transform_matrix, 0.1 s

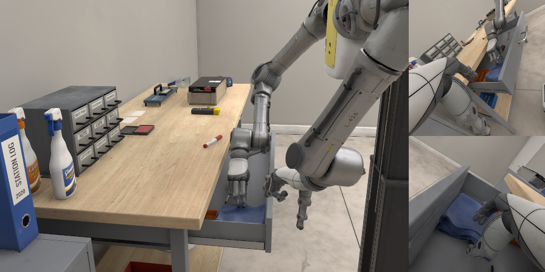R 388 78 44, -9 19 -98, 12 98 18, 54, tips 13 16 134, 25 86 136, 7 85 136, -11 44 71. L 252 425 219, 17 -20 -97, -63 73 -26, 104, tips 9 10 133, 26 -112 135, 7 -113 135, -11 -44 71. Camera 282 1288 688, 18 -93 -32, -98 -18 -3
right matrix: -0.989 0.117 -0.086 0.388 0.099 0.977 0.190 0.078 0.106 0.180 -0.978 0.044; gripper: 0.054; thumb: 0.013 0.016 0.134; index: 0.025 0.086 0.136; middle: 0.007 0.085 0.136; ring: -0.011 0.044 0.071
left matrix: -0.757 -0.631 0.169 0.252 -0.653 0.731 -0.198 0.425 0.001 -0.260 -0.966 0.219; gripper: 0.104; thumb: 0.009 0.010 0.133; index: 0.026 -0.112 0.135; middle: 0.007 -0.113 0.135; ring: -0.011 -0.044 0.071

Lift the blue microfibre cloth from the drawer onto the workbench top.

right matrix: -0.990 0.116 -0.084 0.388 0.098 0.976 0.195 0.080 0.105 0.185 -0.977 0.029; index: 0.026 0.086 0.136; middle: 0.007 0.086 0.136
left matrix: -0.758 -0.631 0.169 0.252 -0.653 0.731 -0.199 0.425 0.002 -0.261 -0.965 0.218
